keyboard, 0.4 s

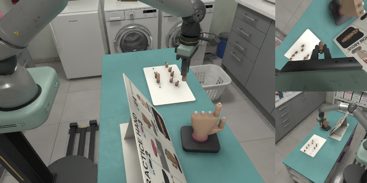R 167 412 613, -1 100 -1, -51 -1 -86, 16. Base. Camera 623, -3 64 77, 100 5 0

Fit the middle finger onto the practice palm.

> d27 r13 s91 q14 x16
